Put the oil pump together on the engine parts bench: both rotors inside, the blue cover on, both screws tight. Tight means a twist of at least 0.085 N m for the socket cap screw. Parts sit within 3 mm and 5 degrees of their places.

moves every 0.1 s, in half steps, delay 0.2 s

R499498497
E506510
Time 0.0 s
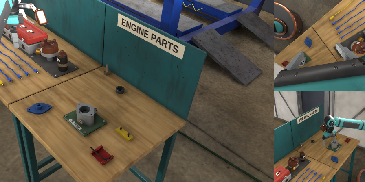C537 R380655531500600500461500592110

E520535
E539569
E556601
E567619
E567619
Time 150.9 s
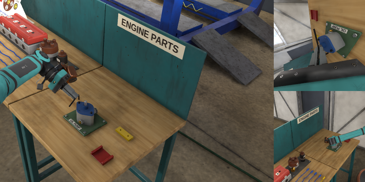C537 R453700495578553466450585518005

R510454469528522524500
R516460453543536533500
R523470441554546539500
R528482433560552540500
R532494425562556539500
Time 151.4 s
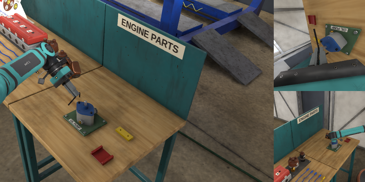C537 R455694491566567466444574536005

R538502419566558536500
R542510415566562532500
R544518412565564528500
R545524412565566525500
R549528413563566522500
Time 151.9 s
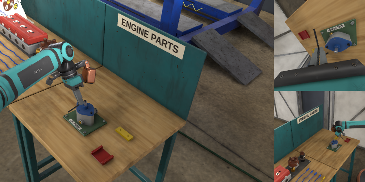C537 R462694476535591481453535581005

R550532412563568520500
R550536415562570517500
R551538417560572515500
R550542422559572513500
R550544423558574512500
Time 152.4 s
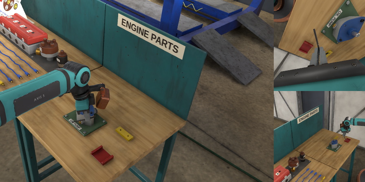C537 R472701460518598509492492599005

R551550426557574510500
R550554426556572508500
R550562429550566508500
R545568433542558506500
R538568444530542504500
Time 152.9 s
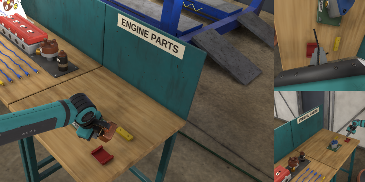C537 R482710446521590537540457581005

R526566457517526500500
R514552473
R506538486503506500500
hold
R500510497
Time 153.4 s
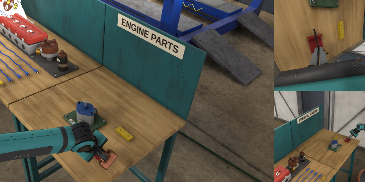C537 R488723437529584546558446562005

hold
hold
hold
R497502500
R497504500
R497510500
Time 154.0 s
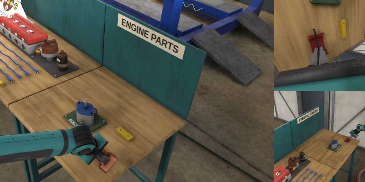C537 R488725437529584546558446561005

R497514500
R497516500
R499514499
R499510499
R499506499
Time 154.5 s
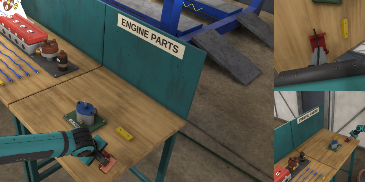C537 R488727437529584546558446561005

R499504499
hold
hold
R499500499500500500514
R499500499500500500510
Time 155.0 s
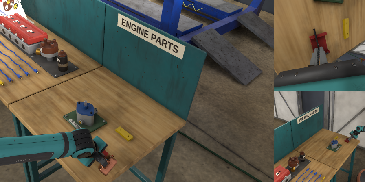C537 R488729437529584547558446561005

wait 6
R499498501
hold
hold
hold
R494488494
R492478489499498499540
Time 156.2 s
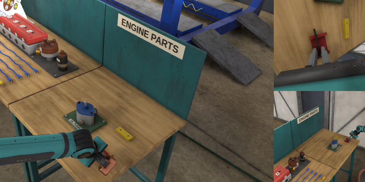C537 R488729437529584547559446561015

R485454481489486494540
R478432474478472488540
R470404470465456483524
R464384465458446480500
R461370464457442479500
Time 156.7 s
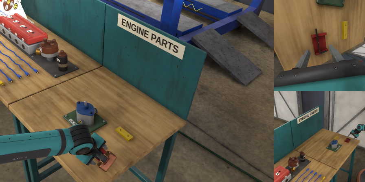C537 R486722434528586543551449569070

R460366463458442481500
R460374466459442484500
R464386469463446488500
R468404474467452490500
R473422477473460493500
